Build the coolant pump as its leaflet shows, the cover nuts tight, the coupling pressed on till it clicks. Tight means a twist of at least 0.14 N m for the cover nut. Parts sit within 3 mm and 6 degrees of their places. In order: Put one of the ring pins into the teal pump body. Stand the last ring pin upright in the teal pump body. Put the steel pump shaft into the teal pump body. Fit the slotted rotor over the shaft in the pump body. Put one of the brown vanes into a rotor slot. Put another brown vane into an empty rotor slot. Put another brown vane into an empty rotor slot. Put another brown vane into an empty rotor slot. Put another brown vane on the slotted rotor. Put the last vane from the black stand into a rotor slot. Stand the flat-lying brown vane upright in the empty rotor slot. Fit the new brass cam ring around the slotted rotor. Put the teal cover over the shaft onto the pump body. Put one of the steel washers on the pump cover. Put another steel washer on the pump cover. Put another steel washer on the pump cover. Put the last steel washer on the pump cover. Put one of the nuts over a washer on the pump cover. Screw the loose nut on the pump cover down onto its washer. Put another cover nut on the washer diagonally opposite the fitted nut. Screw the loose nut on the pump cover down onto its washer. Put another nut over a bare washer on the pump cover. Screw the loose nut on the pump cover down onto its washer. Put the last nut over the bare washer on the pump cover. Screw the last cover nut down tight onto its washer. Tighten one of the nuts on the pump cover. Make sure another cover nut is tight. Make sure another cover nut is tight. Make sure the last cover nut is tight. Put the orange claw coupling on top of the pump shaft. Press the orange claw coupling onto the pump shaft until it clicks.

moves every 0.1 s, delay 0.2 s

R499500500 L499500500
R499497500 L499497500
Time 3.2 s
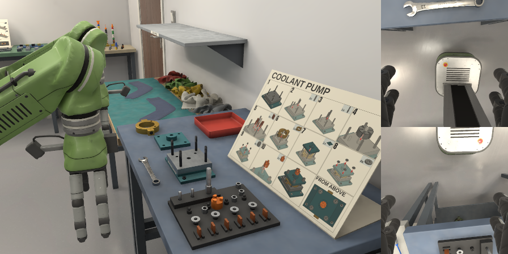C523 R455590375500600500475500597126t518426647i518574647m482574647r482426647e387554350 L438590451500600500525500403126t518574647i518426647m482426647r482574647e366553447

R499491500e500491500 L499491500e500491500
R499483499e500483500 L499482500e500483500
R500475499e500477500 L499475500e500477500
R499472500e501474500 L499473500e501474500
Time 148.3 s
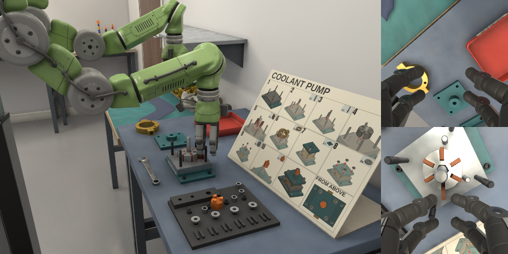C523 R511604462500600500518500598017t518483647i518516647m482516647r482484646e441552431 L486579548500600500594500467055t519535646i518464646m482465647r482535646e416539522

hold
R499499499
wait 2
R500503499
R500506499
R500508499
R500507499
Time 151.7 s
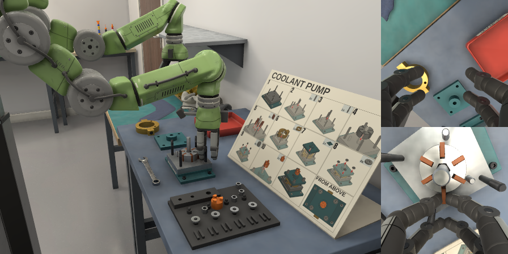C523 R512609461502600500517500598000t518492647i518508647m482505646r482494646e439554430 L486579548500600500594500467055t519535646i518464646m482465647r482535646e416539522

R495490500497500480500
R495493500497501480500
R496495500496501480500
R496496500496500480500
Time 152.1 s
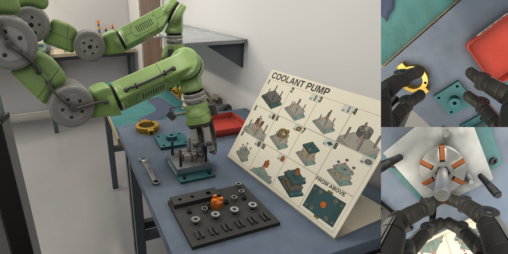C523 R511605462529596495517500598000t518492647i518508647m482505646r482494646e425559427 L486579548500600500594500467055t519535646i518464646m482465647r482535646e416539522

R496496500497500481500
R494496500497500481500
R493496500496500480500
R493497500497500481500
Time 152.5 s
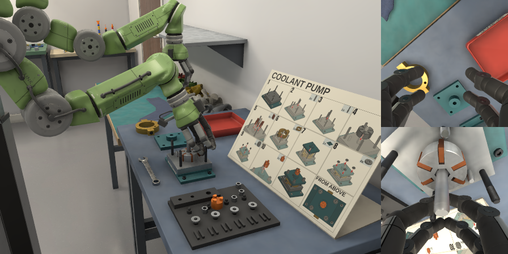C523 R510603462554584490518500598000t518492647i518508647m482505646r482494646e413563422 L486579548500600500594500467055t519535646i518464646m482465647r482535646e416539522

R493498500497500483500
R493498500498500486500
R492498501498499489500
R493499501499499494500
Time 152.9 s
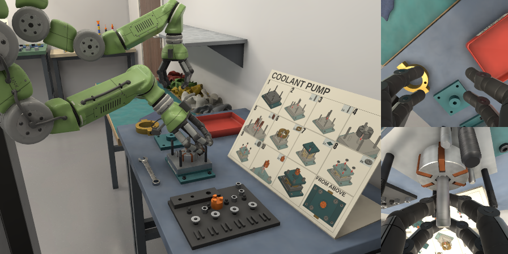C523 R508601462573567487518500598000t518492647i518508647m482505646r482494646e406564417 L486579548500600500594500467055t519535646i518464646m482465647r482535646e416539522

R494500500
R496500499
hold
hold
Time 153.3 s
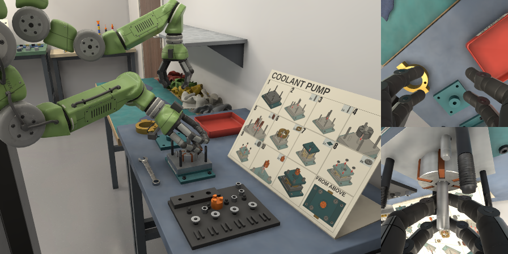C523 R506601462578561486517500598000t518492647i518508647m482505646r482494646e404564415 L486579548500600500594500467055t519535646i518464646m482465647r482535646e417539522

hold
R497500500
R496500500
R496500500
R496499500
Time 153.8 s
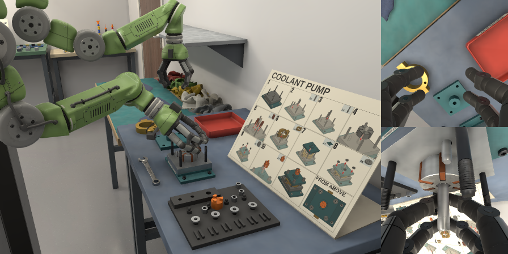C523 R505601463578561486517500598000t518492647i518508647m482505646r482494646e404564415 L486579548500600500594500467055t519535646i518464646m482465647r482535646e416539522

R496499500
R496499500
R496500500
hold
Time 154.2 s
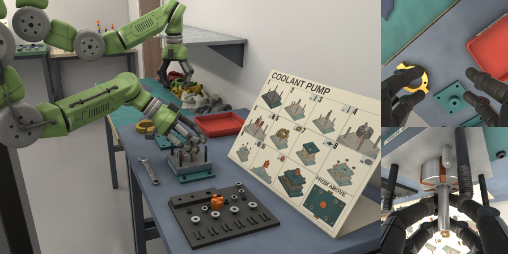C523 R504601463578561486517500598000t518491647i518508647m482505646r482494646e403564414 L486579548500600500594500467055t519535646i518464646m482465647r482535646e416539522

R497500500
hold
hold
hold
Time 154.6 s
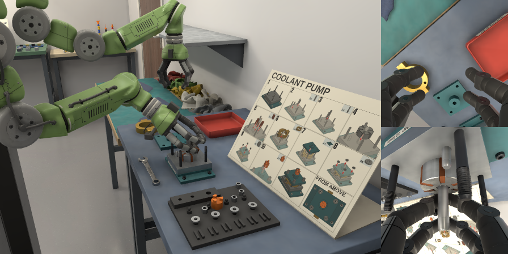C523 R504601463578561486517500598000t518492647i518508647m482505646r482494646e403564414 L486579548500600500594500467055t519535646i518464646m482465647r482535646e416539522

R497499499i500489495r500507497
Rt500507497i500490496m500494497r500506498
R497498500r500505498
R497498500i500491496m500495497
Rt500506497m500495498r500505498
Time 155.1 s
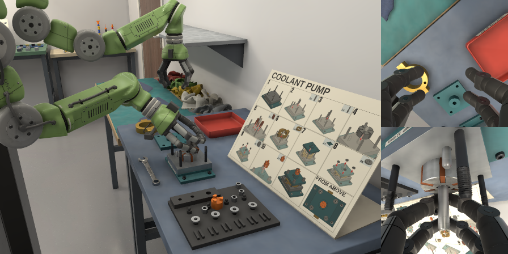C523 R504601463578561486517500598000t518492647i518508647m482506646r482494646e403564414 L486579548500600500594500467055t519535646i518464646m482465647r482535646e416539522

R498498499
Rm500495498r500504498
Ri500492497
R499499500
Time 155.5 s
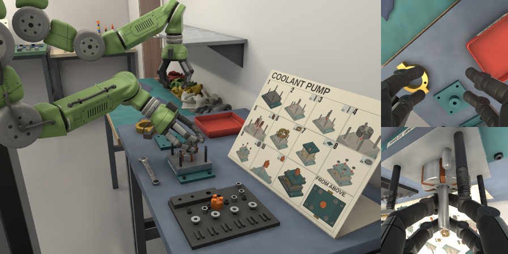C523 R503600463578561486517500598001t518491647i518508647m482506646r482494646e403564414 L486579548500600500594500467055t519535646i518464646m482465647r482535646e416539522

hold
hold
R498499499m500496498
hold
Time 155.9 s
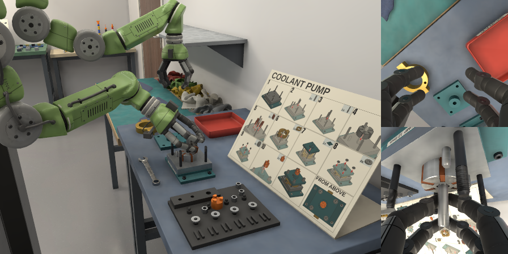C523 R503600463578561486517500598001t518491647i518508648m482506646r482493646e403564414 L486579548500600500594500467055t519535646i518464646m482465647r482535646e416539522

R498499500
hold
hold
R499500499
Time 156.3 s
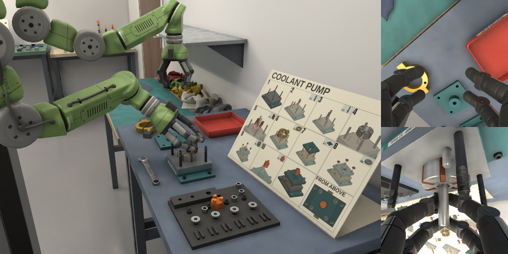C523 R503600463578561486517500598001t518492647i518508648m482506646r482493646e403564414 L486579548500600500594500467055t519535646i518464646m482465647r482535646e416539522

R500500499
R500501499
R500502499
R499502499
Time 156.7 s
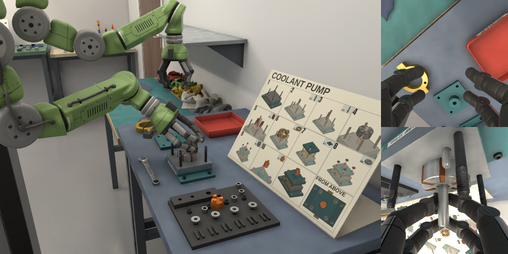C523 R503600463578561486517500599001t518492647i518508648m482506646r482493646e403564414 L486579548500600500594500467055t519535646i518464646m482465647r482535646e416539522

hold
hold
R499499499
hold
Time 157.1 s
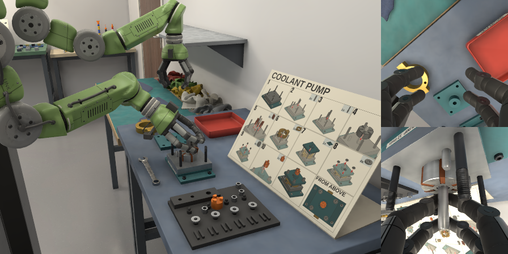C523 R503601463578561486517500598001t518492647i518508648m482506646r482493646e403564414 L486579548500600500594500467055t519535646i518464646m482465647r482535646e417539522

R498498499t501505498i499492497r500503499
R498497499i499492497
R499498499i499492497
R500499499t500505498i499492497
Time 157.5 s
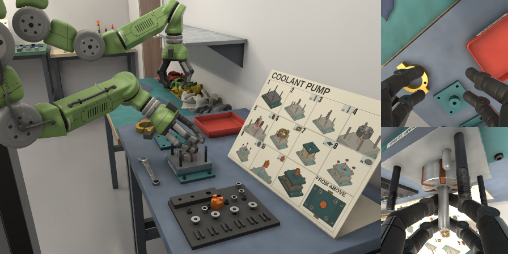C523 R503601463578561486517500598001t518492647i518508648m482506646r482493646e403564414 L486579548500600500594500467055t519535646i518464646m482465647r482535646e417539522

R500500499
R500500499
R500501499i499492497
R500501500i499491496r500504498
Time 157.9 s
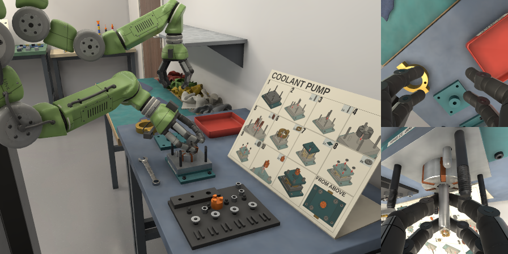C523 R503600463578561486517500598001t519491647i518508648m482506646r482493646e403564414 L486579548500600500594500467055t519535646i518464646m482465647r482535646e416539522

R499501500i499491496
R499500499i499491496
hold
Ri499493497r500503499
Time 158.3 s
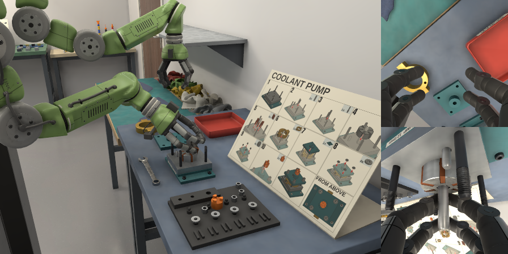C523 R504601463578561486517500598001t519491647i518508647m482506646r482493646e403564414 L486579548500600500594500467055t519535646i518464646m482465647r482535646e416539522

hold
R499499499501500504500
R500498499502500508500
R500497500502500511500
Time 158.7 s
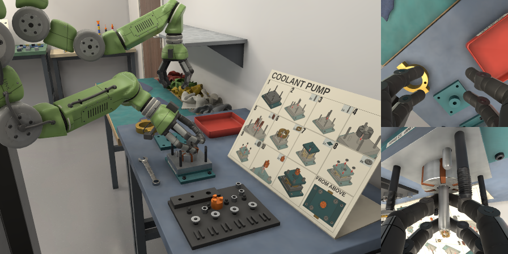C523 R503601463578562486517500598001t519491647i518508647m482506646r482493646e403564414 L486579548500600500594500467055t519535646i518464646m482465647r482535646e417539522

R500497500502500511500
R500498500502500509500
R500499499501500505500
R498500499499500498500
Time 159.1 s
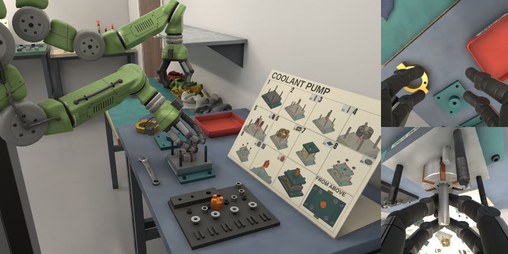C523 R504601463568573489517499598001t519492647i518508647m482506646r482493646e406564417 L486579548500600500594500467055t519535646i518464646m482465647r482535646e416539522

R497500499498501490500
R496501500498500487500
R497501500498500488500
R498501500499500493500
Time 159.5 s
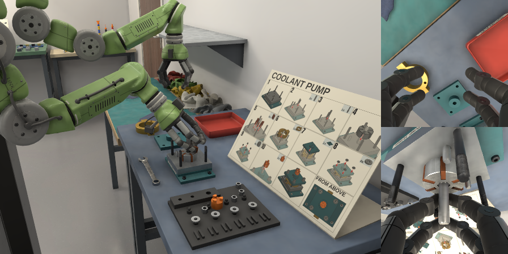C523 R503601463572568487518500598001t519491647i518508647m482506646r482493646e404564415 L486579548500600500594500467055t519535646i518464646m482465647r482535646e416539522

R499501500500500497500
hold
hold
Rt500504498i500494498m500497499r500502499
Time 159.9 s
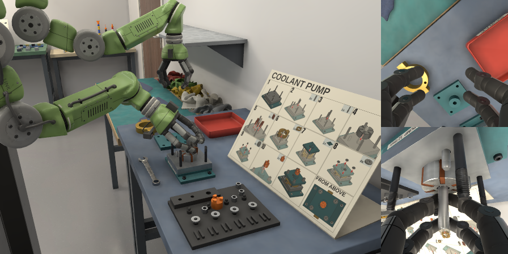C523 R503601463578562486518500598001t519491647i518508647m482506646r482493646e403564414 L486579548500600500594500467055t519535646i518464646m482465647r482535646e417539522

Rt500501500i500498500m500499500r500501500
Rt500499500i500501500m500501500r500499500
Rt500499500i500502500m500501500r500499500
Rt500498500i500502500m500502500r500498500
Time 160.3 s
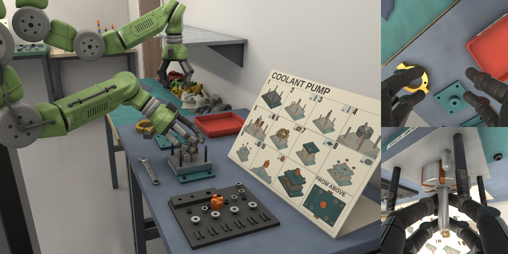C523 R503601463578562486518499598002t519490647i518509648m482507646r482493646e403564414 L486579548500600500594500467055t519535646i518464646m482465647r482535646e417539522

Rt500498500i500503500m500503500r500497500
Rt500495500i500507500m500505500r500495500
Rm500505500
Rt500495499i500506499
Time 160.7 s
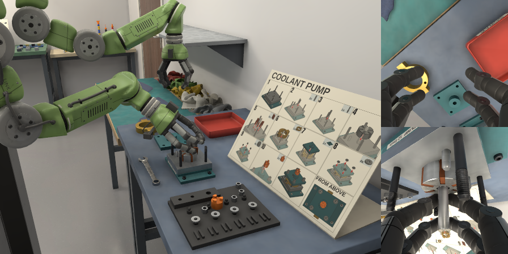C523 R503601463577562486518500598006t518488647i518511647m482510646r482490646e403564414 L486579548500600500594500467055t519535646i518464646m482465647r482535646e417539522

hold
Rr500499501
R500499499t500501500m500501500
R499498499
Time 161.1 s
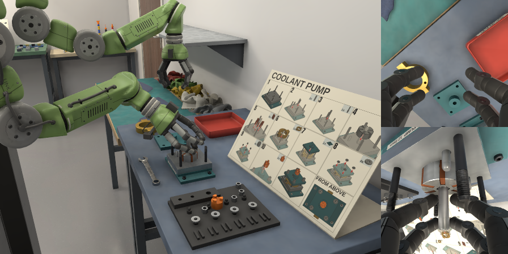C523 R503601463577562486518500598016t518484646i518516646m482513646r482486647e403564414 L486579548500600500594500467055t519535646i518464646m482465647r482535646e417539522

Rt500502501i500500501
Ri500498501
R500498499t500501500
R500495499
R500491499
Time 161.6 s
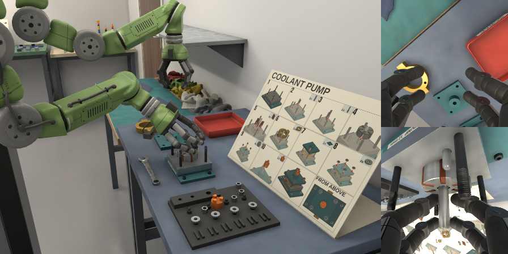C523 R503601463577562486518500598014t518486647i518515647m482514646r482486647e403564414 L486579548500600500594500467055t519535646i518464646m482465647r482535646e416539522

R500489499
R499492500
R499496500
R499499499
